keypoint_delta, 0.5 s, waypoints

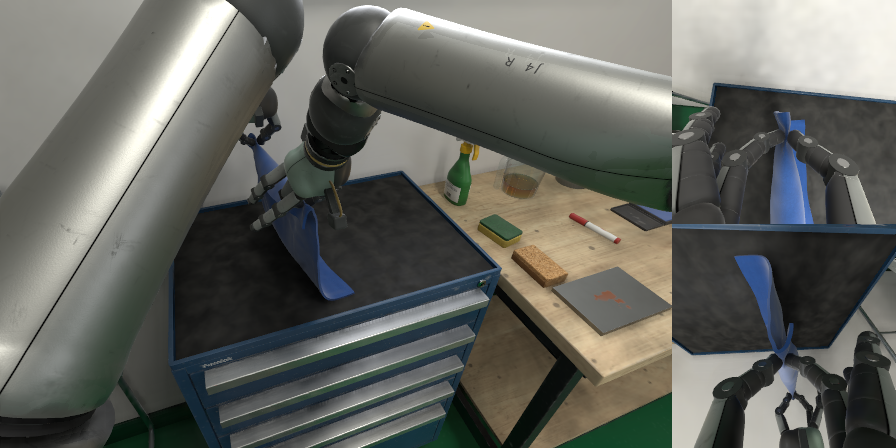R -51 335 500, -26 83 49, -90 -3 -43, 1, tips 0 -10 145, 23 87 141, 0 8 147, -23 78 145. L -172 332 726, -16 89 43, 93 0 36, 1, tips 0 13 144, 23 -78 145, 0 -6 146, -23 -77 145. Camera 1530, 0 61 79, 100 0 0

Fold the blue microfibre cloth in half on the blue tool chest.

R453552468488491510496490514t500518491i500502499m500475486r500500500 L449542486493510476502509479t500484493i500500500m500523486r500499500
